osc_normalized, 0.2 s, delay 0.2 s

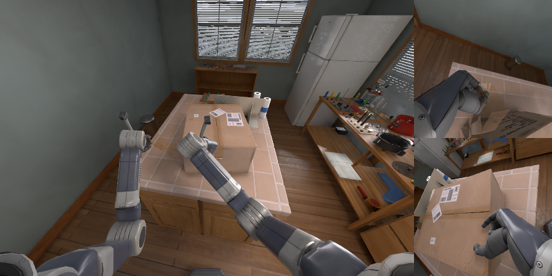R 625 13 1213, 84 29 -45, 1 -85 -53, 28, tips 15 17 124, 15 77 126, 6 43 74, -10 40 66, -21 39 59. L 637 297 1213, 82 -27 -50, 1 -87 50, 0, tips 15 -41 122, 22 -49 125, 4 -49 122, -12 -48 120, -28 -49 110. Base. Head 0 41. Camera 119 2 1672, 75 0 -66, 0 -100 0

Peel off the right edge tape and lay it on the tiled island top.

[-0.099, -0.144, 0.102, 0.041, 0.001, 0.003, 0.40, 0.000, 0.000, 0.000, 0.000, 0.000, 0.000, 0.000, 0.000, 0.000, 0.000, 0.000, 0.000, 0.000, 0.000, 0.000, -0.002, 0.000, 0.001, 0.000, 0.000, 0.000, 1.00, 0.000, 0.000, 0.000, 0.000, 0.000, 0.000, 0.003, -0.006, 0.011, 0.000, 0.000, 0.000, 0.000, 0.000, 0.000, 0.000, 0.000, 0.000, 0.000, 0.000]
